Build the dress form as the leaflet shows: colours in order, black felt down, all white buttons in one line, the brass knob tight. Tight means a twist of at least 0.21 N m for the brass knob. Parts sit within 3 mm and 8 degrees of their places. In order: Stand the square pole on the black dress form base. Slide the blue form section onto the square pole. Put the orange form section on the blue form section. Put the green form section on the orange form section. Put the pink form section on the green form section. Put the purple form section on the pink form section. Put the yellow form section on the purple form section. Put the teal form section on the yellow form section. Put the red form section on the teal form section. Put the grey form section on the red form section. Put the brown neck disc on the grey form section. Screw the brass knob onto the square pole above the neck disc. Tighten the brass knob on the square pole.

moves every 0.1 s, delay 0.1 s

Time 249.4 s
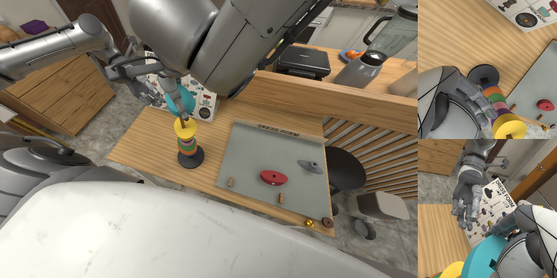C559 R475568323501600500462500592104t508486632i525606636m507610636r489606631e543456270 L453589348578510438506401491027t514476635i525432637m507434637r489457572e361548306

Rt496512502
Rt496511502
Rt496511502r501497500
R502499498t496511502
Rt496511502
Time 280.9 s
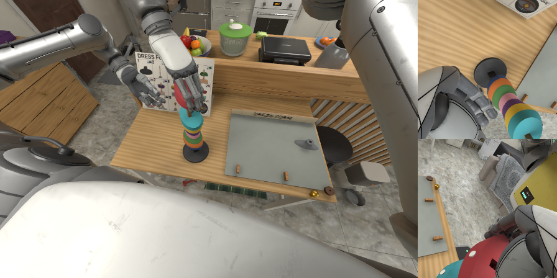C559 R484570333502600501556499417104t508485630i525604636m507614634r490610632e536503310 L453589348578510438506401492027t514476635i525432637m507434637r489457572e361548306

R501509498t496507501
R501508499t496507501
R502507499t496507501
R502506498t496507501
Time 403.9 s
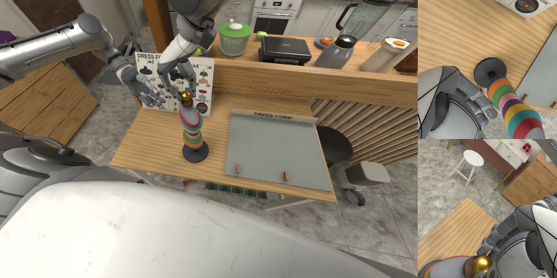C559 R481570331518598500402518507022t515530636i525567637m507568637r489544571e563473293 L453589348578510438506401491027t514476635i525432637m507434637r489457572e360548306

R500500499500533500500
R500499498501525500500e471478477
hold
hold
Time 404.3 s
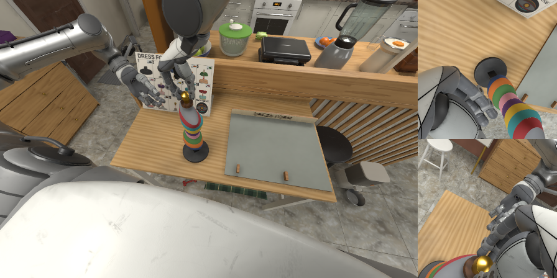C559 R481570332517598494409518537022t515530636i526567637m507568637r489544571e554465285 L453589348578510438506401491027t514476635i525432637m507434637r489457572e361548306

hold
hold
hold
R500500498500518500500
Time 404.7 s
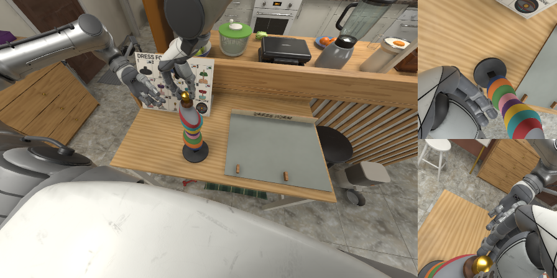C559 R481570332517598494409518537021t515530636i526567637m507568637r489544571e553464284 L453589348578510438506401492027t514476635i525432637m507434637r489457572e360548306

R501500499500533500500e452480466
R501499498500525500500
hold
hold
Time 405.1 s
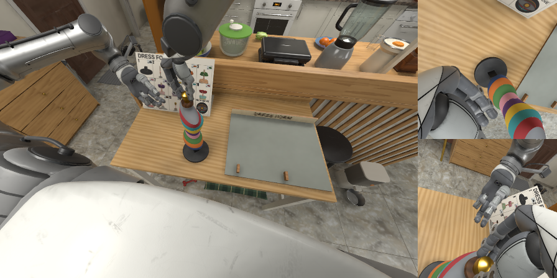C559 R481570332514598489425518563021t515530636i525566636m507568637r489544571e542459275 L453589348578510438506401491027t514476635i525432637m507434637r489457572e361548307

hold
hold
hold
R501499498501518499500e470495482
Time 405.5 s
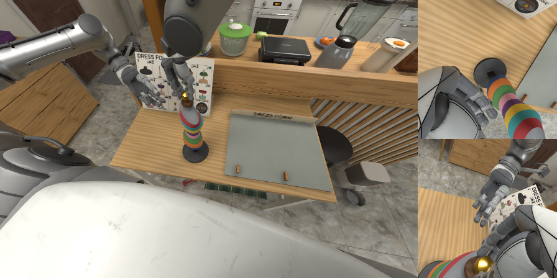C559 R481570332514598489425517563021t515530636i525566636m507568637r489544571e541459274 L453589348578510438506401492027t514476635i525432637m507434637r489457572e360548306

R502499499501533500500
R501499499501525500500
hold
R503500500500502500500
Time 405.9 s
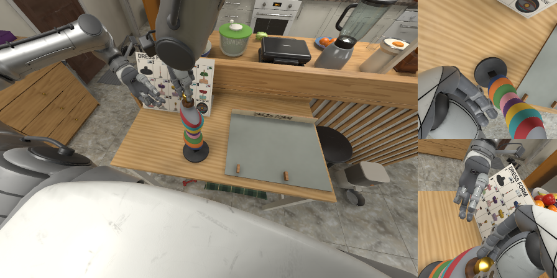C559 R481570332510599486448517584021t515530636i525565636m507569637r489544571e527457265 L453589348578510438506401491027t514476635i525432637m507434637r489457572e362548307

hold
hold
hold
hold
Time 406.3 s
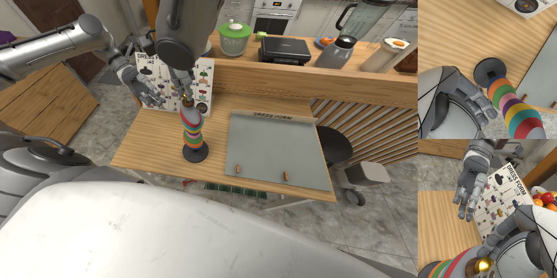C559 R481570332509599486448517584021t515530636i525565636m507569637r489544571e526456264 L453589348578510438506401491027t514476635i525432637m507434637r489457572e361548306

Rt497483499i499507500m500508500
Ri498507500m500507499
Rt497482499i497507500
Rt499490498i499507499m500508499
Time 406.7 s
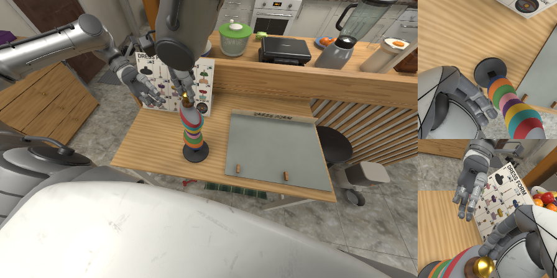C559 R481570332509599486449517584043t513514635i523572636m507576636r489544571e526456264 L453589348578510438506401492027t514476635i525432637m507434637r489457572e361548306

Rt500501499i501507500
Rt501506500i502508500m499505500
Rt501507500m499501500
Rt501505500i501503500
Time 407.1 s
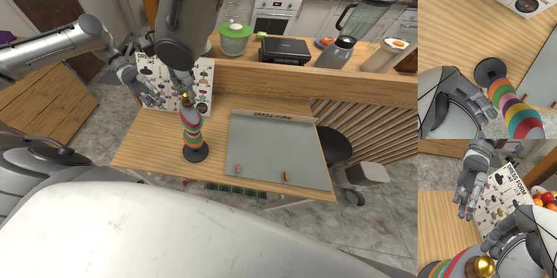C559 R481570332509599486449517584048t513517634i524580636m507582636r489544571e526456264 L453589348578510438506401491027t514476635i525432637m507434637r489457572e361548306

hold
Rt500502500
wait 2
R500499498500488501500
R500499497499475501500
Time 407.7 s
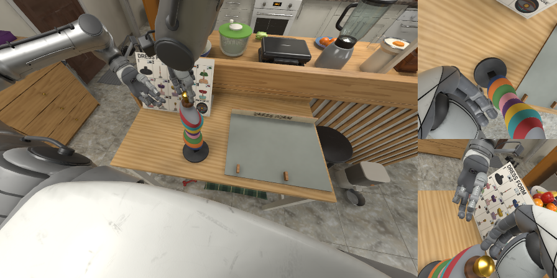C559 R481570332510599486443517580046t513520634i525581636m506582636r489544571e530457266 L453589348578510438506401491027t514476635i525432637m507434637r489457572e361548306

R501499497498463503500
R502499498498454504500
R504498501499450505500e598576578
R504497501500449506500e573587565
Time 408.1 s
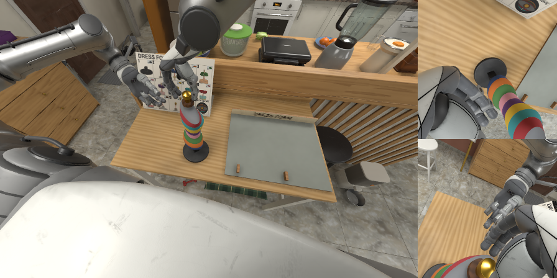C559 R481570331514599492406515530046t514520634i525581636m506582636r489544571e567474293 L453589348578510438506401491027t514476635i525432637m507434637r489457572e360548306

R501498497500448507500e545585552
R500498496500450507500
R500498496500458506500
R502499497500469504500e496538517
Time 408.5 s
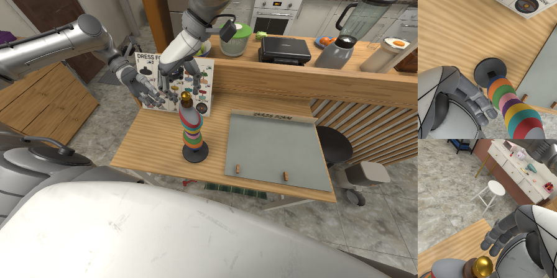C559 R481569331506600502408507462046t514520634i525582636m506582636r489544571e580505310 L453589348578510438506401491027t514476635i525432637m507434637r489457572e360548305

R502499498500483502500
hold
R501499498
hold
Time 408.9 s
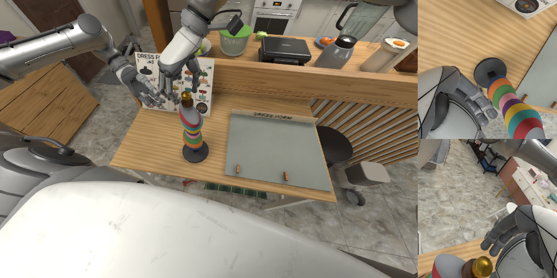C559 R481569331504600502415505448046t514520634i525582636m506582636r489544571e579509312 L453589348578510438506401491027t514476635i525432637m507434637r489457572e360548306

Rt500502500i501498500m500497500
Rt501505500i501494500m500494500
Rt501508500i501491500m500491500
Rt502510500i500489500m500490500
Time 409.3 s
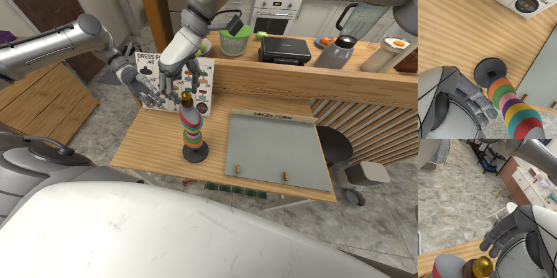C559 R481569331504600502415505448036t514524634i526576636m506576636r489544571e579509312 L453589348578510438506401492027t514476635i525432637m507434637r489457572e360548306

Rt502511500m500492499
Rt501509500i500493499m500494499
Rt500499499i500498499m500499499
Rt501515495i498491497m500491496r500500498
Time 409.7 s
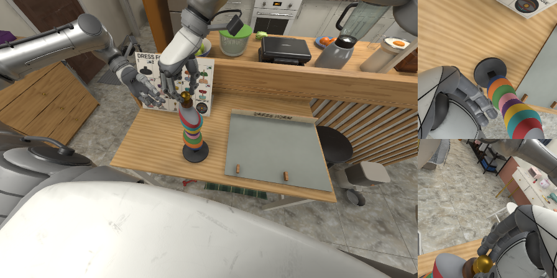C559 R481569331504600502415505448023t515531635i526569636m506569636r489544571e579509312 L453589348578510438506401491027t514476635i525432637m507434637r489457572e360548306

Rt503531487i497484494m499484493r500500497
Rt505542480i497479492m499480490r500500497
Rt505541481i497479492r500500497
Rt505540481i496478492m500480491r500500497
Rt505540481r500500497
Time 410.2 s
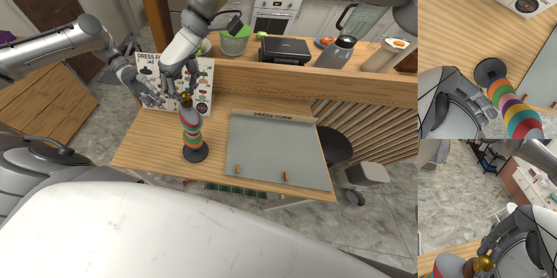C559 R481569331504600502415505448018t516533633i526567635m506568635r489544567e579509312 L453589348578510438506401492027t514476635i525432637m507434637r489457572e360548306

Rt505540481r500500497
R501499499500499500500t504538482i497480492m499481491r500501497
Rt504536484i497482493m499482492r500501497
Rt503533486i497483494m499484493r500501497
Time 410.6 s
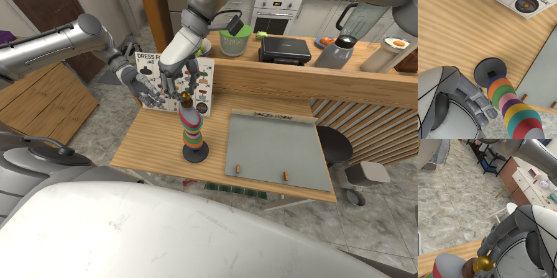C559 R481569331504600502415504448019t516533634i526567635m507567635r489544563e579509312 L453589348578510438506401491027t514476635i525432637m507434637r489457572e360548306

Rt506532487r500496500
hold
hold
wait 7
R501499498501503500500
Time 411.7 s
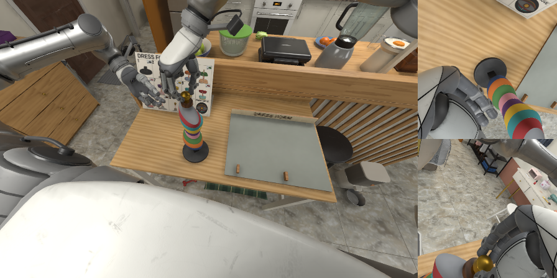C559 R481569331504600502415505448019t516532634i526567636m506568635r489541563e578509312 L453589348578510438506401491027t514476635i525432637m507434637r489457572e360548306

R501499498500507500500
R501499498500510500500
R501499498501512500500
R500499498501513500500
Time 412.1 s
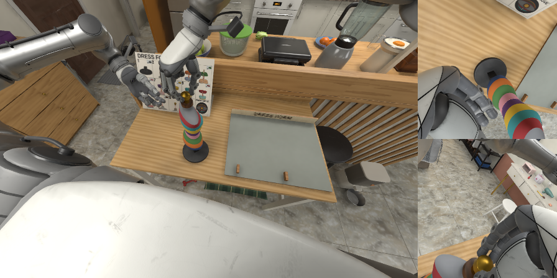C559 R481569331504600501410505457019t516532634i526567635m507568635r489541563e581506311 L453589348578510438506401492027t514476635i525432637m507434637r489457572e360548306

R500499498500513500500e502486493
R500499498500513500500
R500500498501513500500
R501499498501511500500
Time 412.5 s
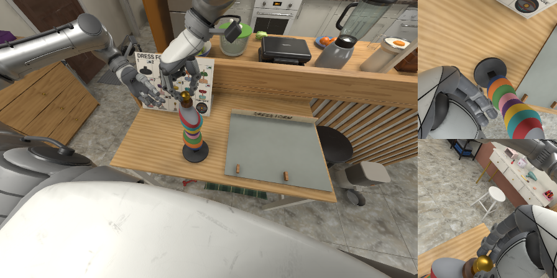C559 R481569331505600500403505475019t516532634i526567635m507567635r489541563e582499307 L453589348578510438506401492027t514476635i525432637m507434637r489457572e360548306

R501499498500508500500
R501499498500505501500
hold
hold
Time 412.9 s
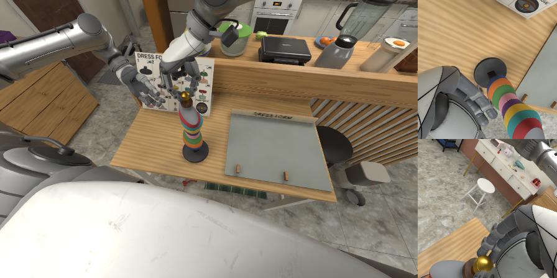C559 R481569331504600500401504485019t516532634i526567635m507567635r489541563e582497306 L453589348578510438506401492027t514476635i525432637m507434637r489457572e360548306

hold
R500499498501504500500
R500499498500508500500
R501499498500511500500e494482492
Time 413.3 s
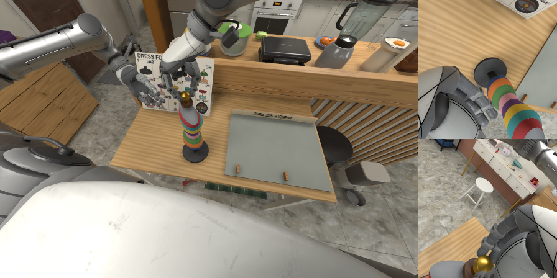C559 R481569331504600500401504488019t516532634i526567635m507567635r489541563e582495305 L453589348578510438506401492027t514476635i525432637m507434637r489457572e360548306

R501499498501513500500
R501499498501512500500
R501499498500509500500
R501499499500505500500
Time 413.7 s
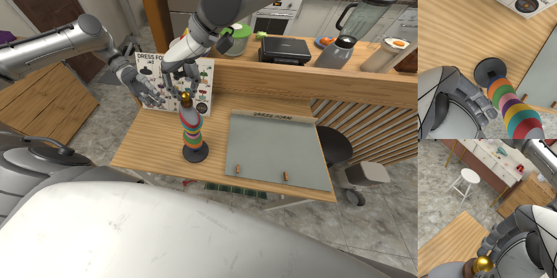C559 R481569331504600500400504505019t516532634i526567635m507567635r489541563e580487300 L453589348578510438506401491027t514476635i525432637m507434637r489457572e360548306

hold
hold
hold
R500500498501504499500
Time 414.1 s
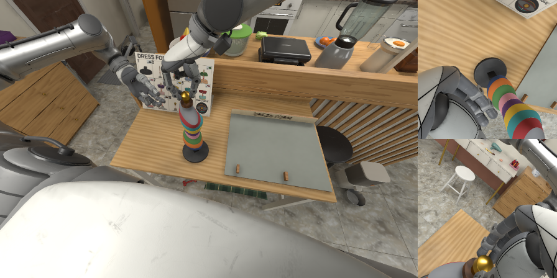C559 R481569331504600499400504507019t516532634i526567635m507567635r489541563e580486300 L453589348578510438506401492027t514476635i525432637m507434637r489457572e360548306

R500500498501508499500
R500500498500512500500
R501500498500514500500
R501500498501512500500
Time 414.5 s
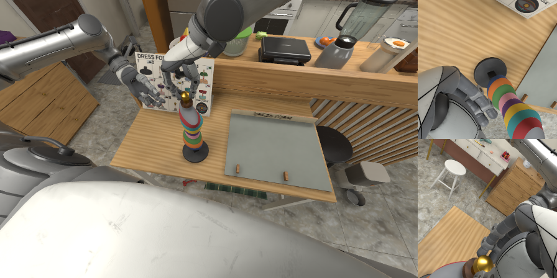C559 R481569331504600499403504522019t516532634i526567635m507567635r489541563e574477295 L453589348578510438506401492027t514476635i525432637m507434637r489457572e360548306

R501500498501509500500
R501500498500505500500
hold
hold
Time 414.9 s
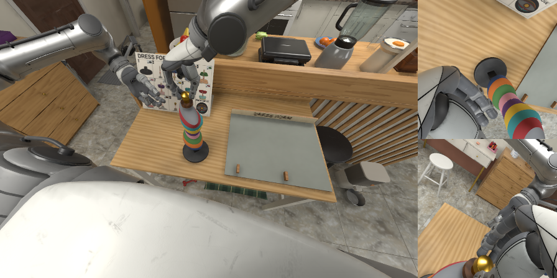C559 R481569331504600499404504529019t516532634i526566635m507567635r489541563e570472291 L453589348578510438506401491027t514476635i525432637m507434637r489457572e360548306

hold
hold
R500500498500504500500
R501500498500508500500
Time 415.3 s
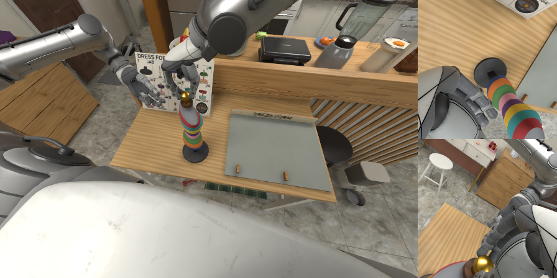C559 R481569331504600498405504531019t516532634i526566635m507567635r489541563e569471290 L453589348578510438506401492027t514476635i525432637m507434637r489457572e360548306

R500500498501511500500
R500500498501514499500
R500500498500513499500
R501500498500509500500
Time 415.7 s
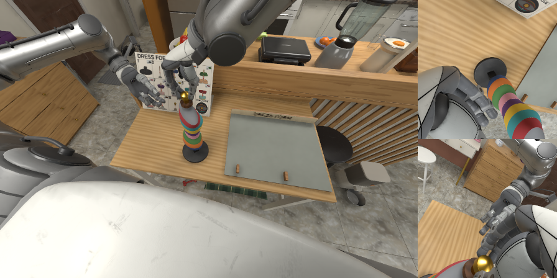C559 R481569331504600498412504547019t516532634i526566635m507567635r489541563e553461279 L453589348578510438506401491027t514476635i525432637m507434637r489457572e361548306

R502500499501505500500
hold
hold
hold
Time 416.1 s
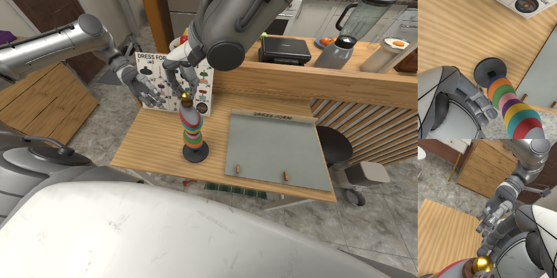C559 R481569332503600498413504550019t516532634i526566635m507567635r489541563e548458275 L453589348578510438506401492027t514476635i525432637m507434637r489457572e361548306

R500500498500505500500
R500500498500508500500
R500500498500511499500
R500500498500513499500
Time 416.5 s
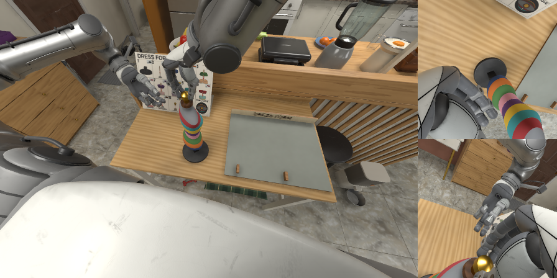C559 R481569331503600498419504558019t516532634i526566635m507567635r489541563e539456270 L453589348578510438506401492027t514476635i525432637m507434637r489457572e360548306

R500500498500512500500
R501499498500510500500
hold
hold
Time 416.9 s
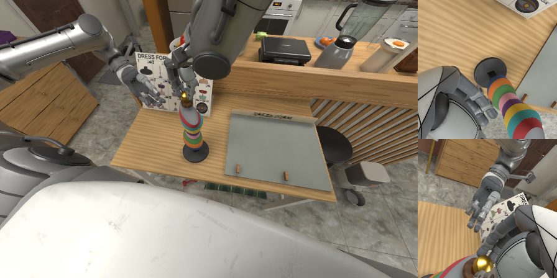C559 R481569332503600497427504568019t516532634i526566635m507567635r489541563e530455264 L453589348578510438506401492027t514476635i525432637m507434637r489457572e361548306

Rt502509497i500502499m500503499
Rt497481500i499509500m500509499
Rt497480499i497509499m499509498
R500499498501501500500i496509499m499509498
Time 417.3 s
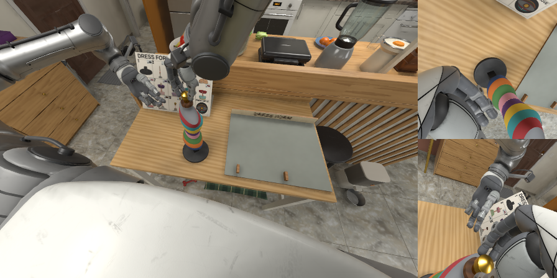C559 R481569331503600497427504568038t514520634i525574635m506575634r489541563e529455263 L453589348578510438506401491027t514476635i525432637m507434637r489457572e360548306

Rt499492500i499510500m500509501
Rt500503501i501506501m501505502
Rt501506501i502503501
Rt501506501m500499501
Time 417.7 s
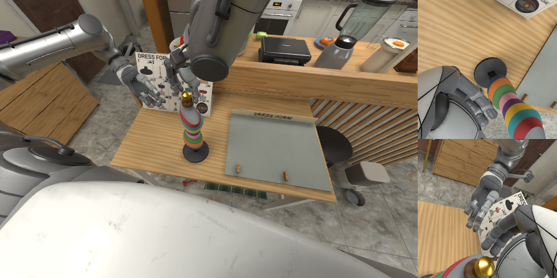C559 R481569332503600498427504569050t513516634i524582635m507582635r489541563e528455262 L453589348578510438506401491027t514476635i525432637m507434637r489457572e361548306

hold
Rt500502500i500499500
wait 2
R501500498500488499500
R500501497499476499500
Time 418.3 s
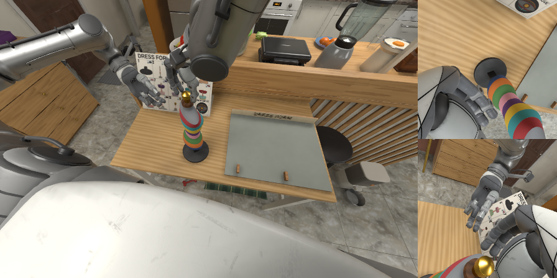C559 R481569331503600498426504567045t514520634i525581635m506582635r489541563e533455266 L453589348578510438506401491027t514476635i525432637m507434637r489457572e361548306

R502500499499471500500e600532568
R504499501500470501500
R503498501500469501500
R501498500500464501500e567587562
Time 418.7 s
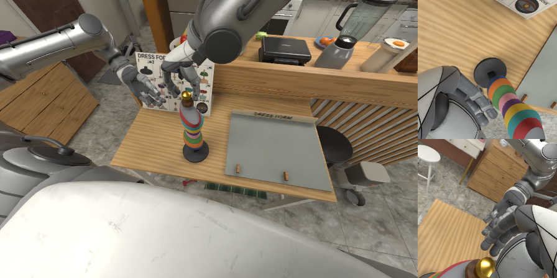C559 R481570331505600499405505530045t514520634i525581635m506582635r489541563e572475293 L453589348578510438506401492027t514476635i525432637m507434637r489457572e360548306

R500498498499455500500
R499498497499450500500e511582544
R500499497498449500500
R500499497498455500500e477545524
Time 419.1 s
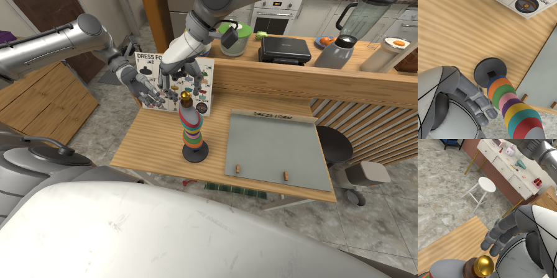C559 R481569331505600503407506465045t514520634i525581635m506582635r489541563e580507311 L453589348578510438506401491027t514476635i525432637m507434637r489457572e360548305

R500499497498464500500
R500499497499478500500
R500500497500491499500
R501499498500498499500
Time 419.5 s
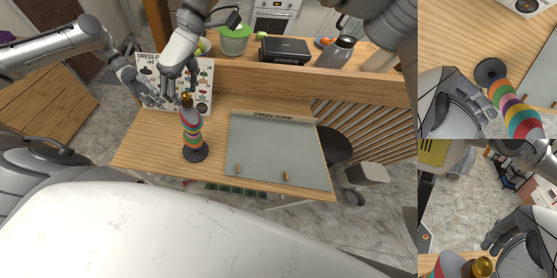C559 R482569331503600503431504428045t514520634i525581635m506582635r489541563e574515315 L453589348578510438506401492027t514476635i525432637m507434637r489457572e360548305

R501499498
Ri501499500m501499500r500501504
Rt501504500i501496500m501496500r500503508
Rt501507500i501493500m500492500
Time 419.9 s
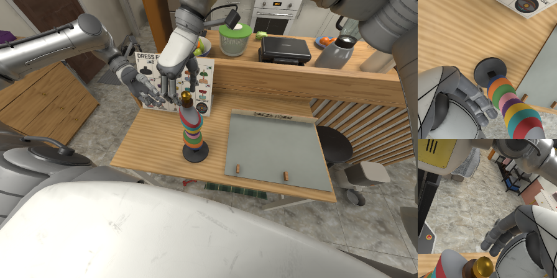C559 R481570331504600503431505427045t514520634i525581635m507581635r489541565e573515315 L453589348578510438506401491027t514476635i525432637m507434637r489457572e360548306

Rt502510500i500490500m500490500
Rt502511500i500489500m500489500
Rt502510500i500494500m500494500
Rt500497500i500495500m500494500
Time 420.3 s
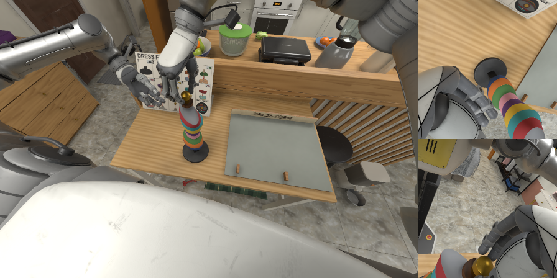C559 R481569331504600503431505428023t515530634i526569636m507569636r489544571e573515315 L453589348578510438506401491027t514476635i525432637m507434637r489457572e360548306

Rt501506498i499496499m500496498r500496499
Rr500497493
Rt502509498m500500499
Rr500500494
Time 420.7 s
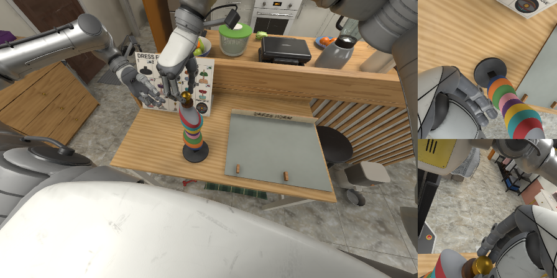C559 R481570331504600503431505428022t515530634i525568636m507568635r489541567e573515315 L453589348578510438506401492027t514476635i525432637m507434637r489457572e360548306

Rt501506499i500497499m500498499
hold
Ri499496499
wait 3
R501499498500503500500
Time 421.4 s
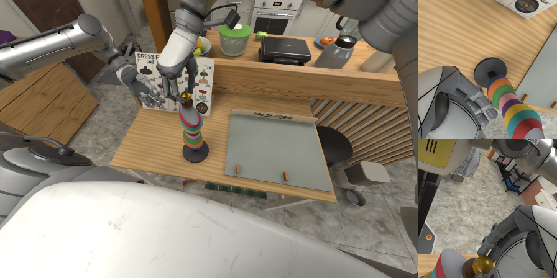C559 R481570331504600503431505428022t515530634i525568636m507568635r489541563e573515315 L453589348578510438506401491027t514476635i525432637m507434637r489457572e360548306

R501499498500506500500
R501499498500509500500
R501499499500512500500e507493496
R501499499501513500500
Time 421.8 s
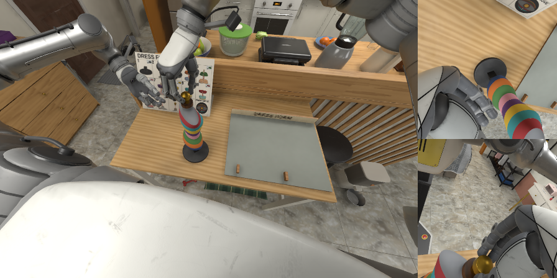C559 R481569331504600502423505437022t515530634i525568636m507569635r489541563e576513314 L453589348578510438506401492027t514476635i525432637m507434637r489457572e360548306

R501499498501513501500
R501499498500513501500
R500499499500513501500
R500499498500513500500e504489495
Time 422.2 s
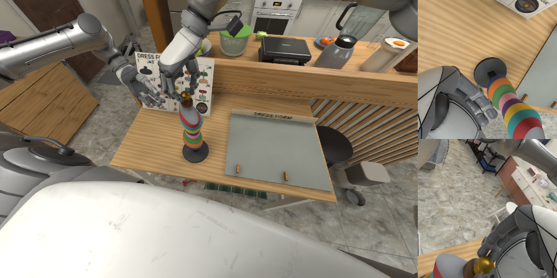C559 R481569331504600502412505453022t515530634i525567635m507569635r489541563e580509312 L453589348578510438506401491027t514476635i525432637m507434637r489457572e360548306

R501499498500512500500
R501499498501510500500
R501499498501508501500
hold
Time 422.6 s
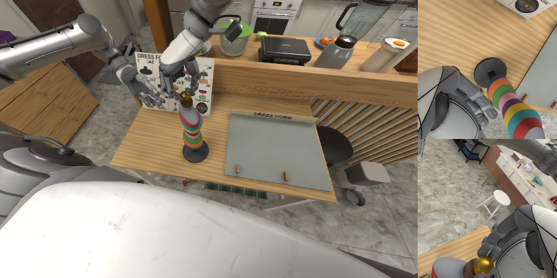C559 R481569331504600502406505467022t515530634i525567635m507569635r489541563e582505310 L453589348578510438506401491027t514476635i525432637m507434637r489457572e360548306

R501499499500501500500
hold
hold
R500499498500503500500
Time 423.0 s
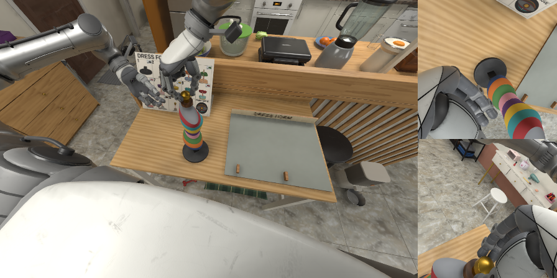C559 R481569331505600501405505468022t515530634i525567635m507569635r489541563e582505310 L453589348578510438506401492027t514476635i525432637m507434637r489457572e360548306

R501499498500506500500
R501499498500509500500e500489495
R500499498500511500500
R500499498501512500500
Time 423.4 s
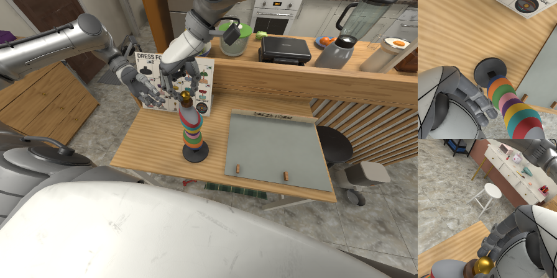C559 R481569331505600500402505480022t515530634i525566635m507569635r489541563e582500307 L453589348578510438506401491027t514476635i525432637m507434637r489457572e360548306

R500499498501512501500
R501499498500510501500
R501499499500507500500
R501499499500504500500
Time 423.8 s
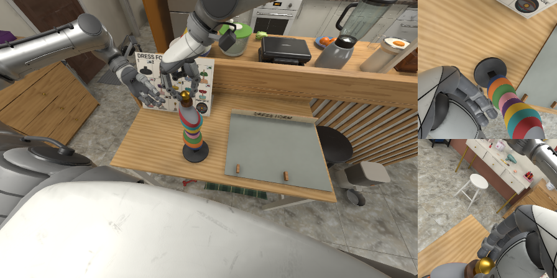C559 R481569331505600500400505494022t515530634i525566635m507570635r489541563e582494305 L453589348578510438506401491027t514476635i525432637m507434637r489457572e360548306

hold
hold
R501500498501503500500
R500500498501506500500
